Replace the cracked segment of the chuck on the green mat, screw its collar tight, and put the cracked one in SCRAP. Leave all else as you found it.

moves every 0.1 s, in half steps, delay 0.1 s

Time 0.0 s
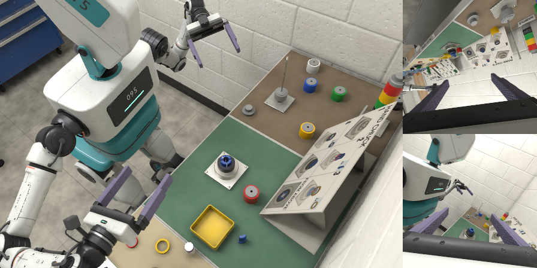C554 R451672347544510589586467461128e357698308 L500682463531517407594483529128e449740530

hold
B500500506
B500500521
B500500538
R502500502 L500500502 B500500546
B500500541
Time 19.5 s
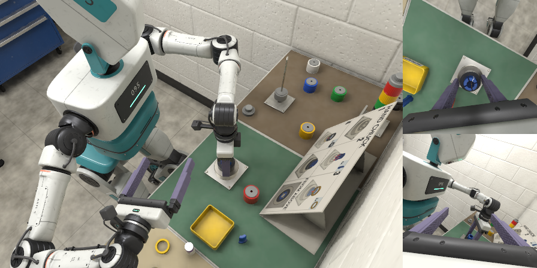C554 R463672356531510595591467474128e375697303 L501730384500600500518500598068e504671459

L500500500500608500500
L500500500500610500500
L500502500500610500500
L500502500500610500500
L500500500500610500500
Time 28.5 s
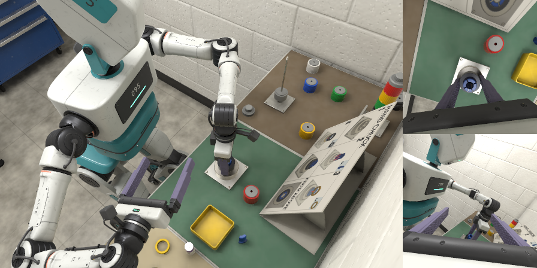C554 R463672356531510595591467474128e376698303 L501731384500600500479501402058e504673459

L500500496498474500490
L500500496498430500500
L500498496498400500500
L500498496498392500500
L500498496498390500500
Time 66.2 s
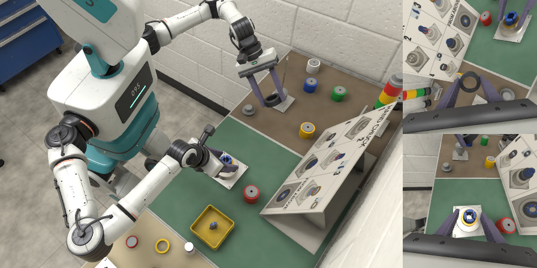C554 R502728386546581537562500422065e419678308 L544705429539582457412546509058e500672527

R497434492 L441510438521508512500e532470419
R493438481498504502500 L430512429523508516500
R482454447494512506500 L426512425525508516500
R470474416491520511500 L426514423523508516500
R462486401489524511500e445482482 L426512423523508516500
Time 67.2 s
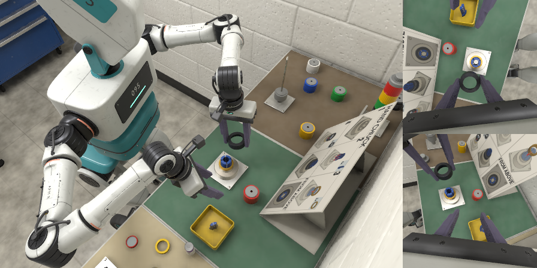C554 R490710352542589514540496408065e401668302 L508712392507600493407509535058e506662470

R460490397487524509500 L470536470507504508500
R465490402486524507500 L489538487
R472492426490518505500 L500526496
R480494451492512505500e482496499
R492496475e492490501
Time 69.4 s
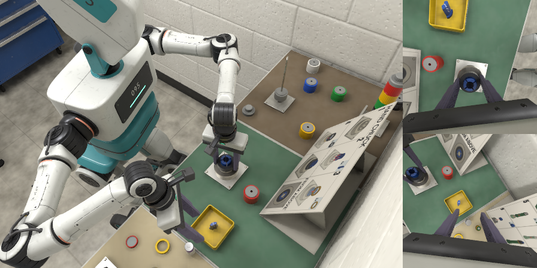C554 R479706323537593493516486402065e388667301 L500730384500600500408500538059e504670459

hold
L498502500500546500500
L498502500500592500500
L500502500500608500500
L500502500500608500500
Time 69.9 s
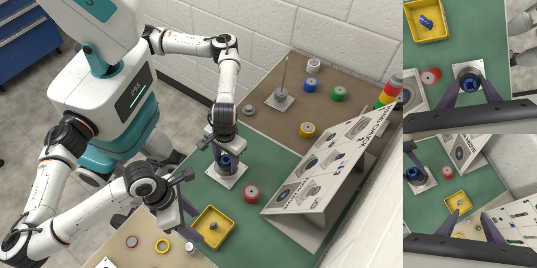C554 R479706323537593493516486402065e388667301 L500730384500600500432500574058e504670459

L500502498500608500500
L500502498500610500500
L500502498500610500500
L502502498500610500500
L502502496500610500500
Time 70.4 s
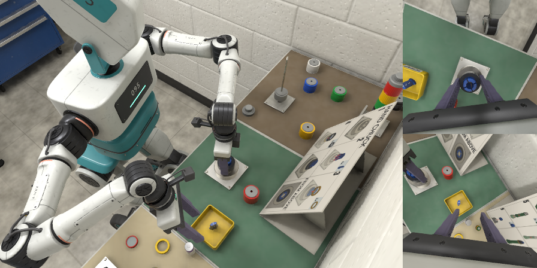C554 R479706323537593493516486402065e388667301 L500730385500600500528500596058e504671459

L502502496500608500500
L500502496500608500500
L500502496500610500500
L500502494500610500500
L500502494500610500500
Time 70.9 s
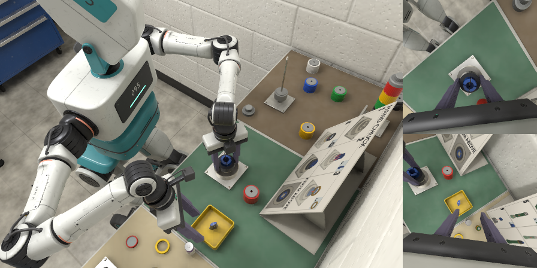C554 R479706323537593493516486402065e388667301 L500730385500600500597500526058e505672459

L500502494500610500500
L498502494500608500500
L498502494500608500500
L498502494500610500500
L496502494500610500500
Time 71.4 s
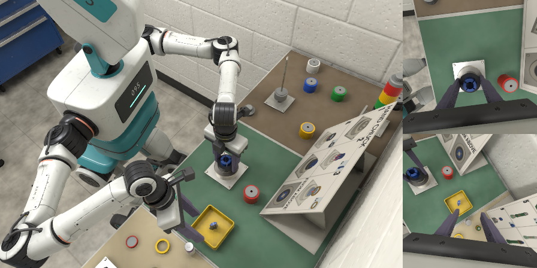C554 R479706323537593493516486402065e388667301 L501731385500600500572500431058e505672459

L496502494500610500500
L496502494500610500500
L496502496500610500500
L496502496500610500500
L496502496500610500500
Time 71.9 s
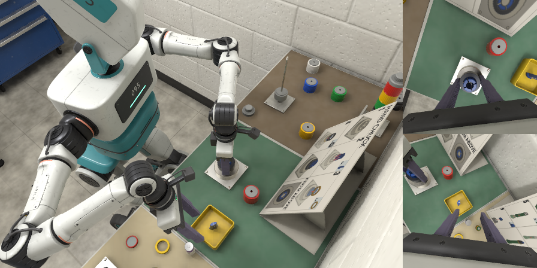C554 R479706323537593493516486402065e388667301 L501731384500600500478500402058e504673459

L496502496500610500500
L496502498500610500500
L496502498500610500500
L496502498500602500500
L496502498500564500500
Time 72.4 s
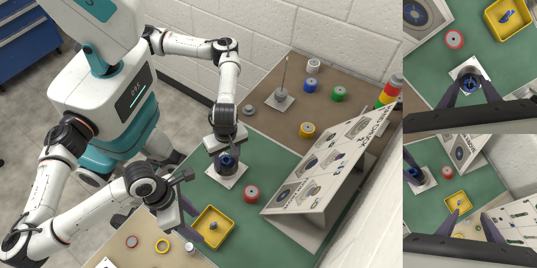C554 R479706323537593493516486402065e388667301 L501731384500600500405500468058e504673459

hold
hold
hold
L498502500500500500514
L498502500500500500510
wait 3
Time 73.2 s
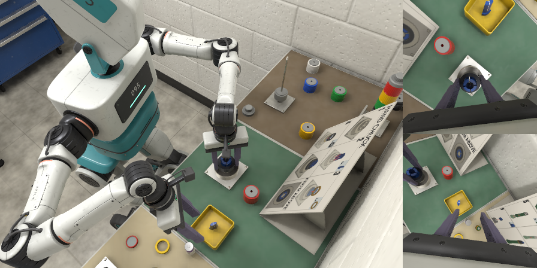C554 R479706323537593493516486402065e388667301 L500731384500600500401500486062e504673459

hold
L500500500500476500500
L500500500500432500500
L500500500500400500500
L500498500500392500500
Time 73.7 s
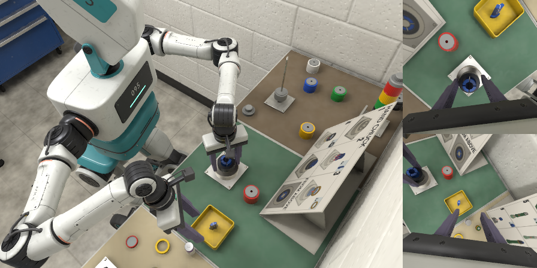C554 R479706323537593493516486402065e388667301 L500731384500600500407500463068e504673459

L500498500500390500500
L500500500500390500500
L500500500500390500500
L500500500500390500500
L500500500500390500500
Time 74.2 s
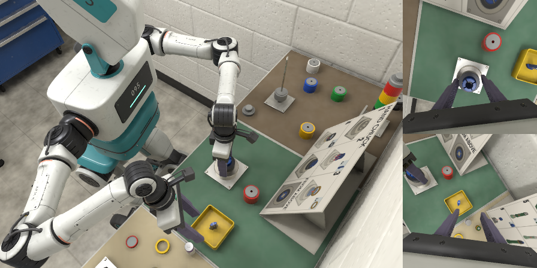C554 R479706323537593493516486402065e388667301 L500731384500600500484500401068e504673459

L502500500500392500500
L502500500500392500500
L500500500500390500500
L500500500500390500500
L500500500500390500500
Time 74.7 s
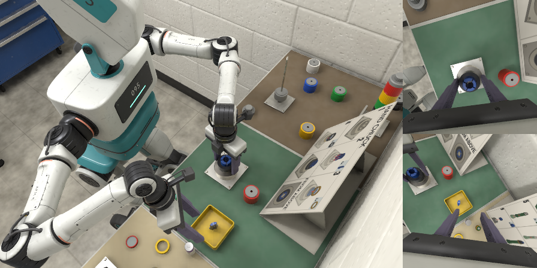C554 R479706323537593493516486402065e388667301 L500731384500600500577500436068e504672459

L500500500500390500500
L500500500500390498500
L502500500500390498500
L502500498500392500500
L500498500500392500500
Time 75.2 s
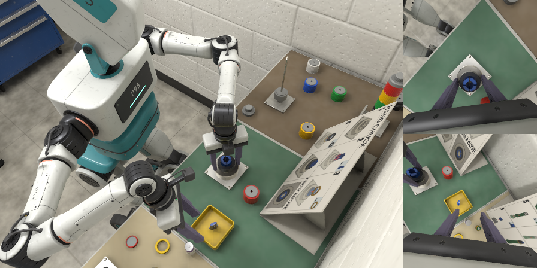C554 R479706323537593493516486402065e388667301 L500731384500600500594500533068e504671459

L498498500500390500500e500502500
L500500500500390500500
L502500500500390500500
L502500500500416498500
L500500500500460500500
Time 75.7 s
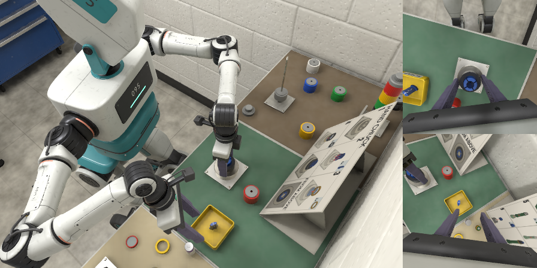C554 R479706323537593493516486402065e388668301 L501731384500600500530500595068e504671459

L500500500500490500500
hold
L500500500500500500460
L500500500500500500460
L500500500500500500460
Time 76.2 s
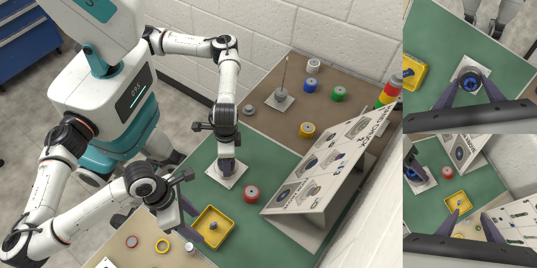C554 R479706323537593493516486402065e388668301 L501731384500600500501500600068e504671459

hold
L500500496498502500490
L500500498498502500490
L500500498498524500490
L500500496498568500500
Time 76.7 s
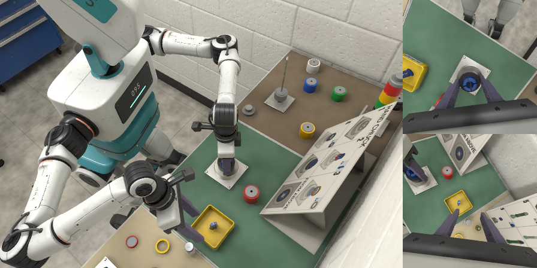C554 R479706323537593493516486402065e389668301 L501731385500600500504500600059e504671459

L500500496498600500500
L500500498498610500500
L500500498498610500500
L500500498498610502500
L500500498500610502500
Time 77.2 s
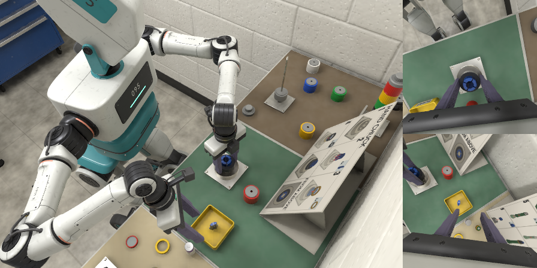C554 R479706323537593493516486402065e388668301 L501731384501600500583499556059e504671459

L500500498500608502500
L500500498500608502500
L500500498500610502500
L502500500500610502500
L502500500500610502500
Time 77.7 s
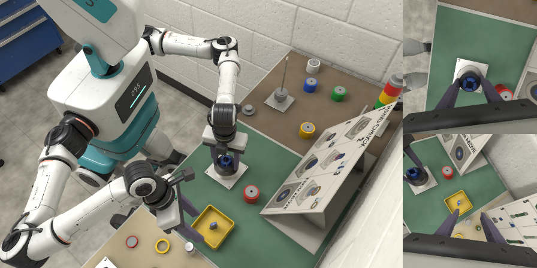C554 R479706323537593493516486402065e388668301 L500731384501600500591499457059e504672459

L502500498500610502500
L502500498500610502500
L502500498502610502500
L502500498502608502500
L504500498502608500500
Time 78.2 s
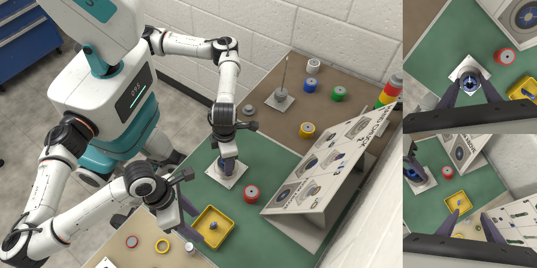C554 R479706323537593493516486402065e388668301 L500731384500600499509499400059e504673459

L504500498502610500500
L504500498502610500500
L504500496500610500500
L504500496500610498500
L502500496500610498500
